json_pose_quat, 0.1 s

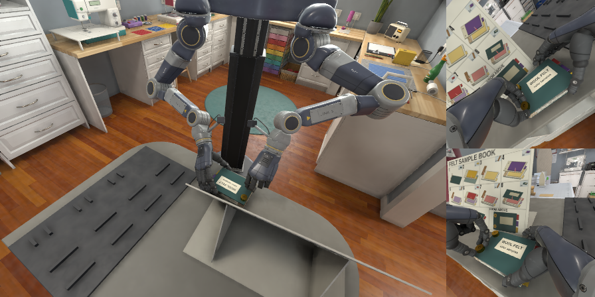R 435 -28 27, 22 66 -72, 97 -25 7, 96, tips 21 -8 124, 21 112 120, 1 102 124, -14 114 117, -29 111 98. L 452 83 43, 0 1 -100, -89 46 0, 15, tips 19 -30 125, 24 -63 126, 5 -56 124, -10 -40 58, -23 -41 53. Base. Camera 883 -4 597, -73 -5 -69, -14 99 7
{"right": {"position": [0.435, -0.028, 0.027], "rotation": [0.204, -0.724, -0.578, -0.316], "gripper": 0.096, "thumb": [0.021, -0.008, 0.124], "index": [0.021, 0.112, 0.120], "middle": [0.001, 0.102, 0.124], "ring": [-0.014, 0.114, 0.117], "little": [-0.029, 0.111, 0.098]}, "left": {"position": [0.452, 0.083, 0.043], "rotation": [0.001, -0.519, 0.855, 0.003], "gripper": 0.015, "thumb": [0.019, -0.030, 0.125], "index": [0.024, -0.063, 0.126], "middle": [0.005, -0.056, 0.124], "ring": [-0.010, -0.040, 0.058], "little": [-0.023, -0.041, 0.053]}, "base": [0.000, 0.000, 0.000]}

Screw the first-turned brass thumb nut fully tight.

{"right": {"position": [0.435, -0.027, 0.026], "rotation": [0.203, -0.723, -0.579, -0.316], "gripper": 0.085, "thumb": [0.018, 0.000, 0.126], "index": [0.021, 0.113, 0.120], "middle": [0.002, 0.092, 0.125], "ring": [-0.012, 0.114, 0.118], "little": [-0.028, 0.111, 0.098]}, "left": {"position": [0.451, 0.081, 0.041], "rotation": [0.000, -0.435, 0.901, -0.001], "gripper": 0.000, "thumb": [0.017, -0.056, 0.116], "index": [0.022, -0.048, 0.121], "middle": [0.005, -0.050, 0.121], "ring": [-0.010, -0.040, 0.057], "little": [-0.022, -0.041, 0.051]}}
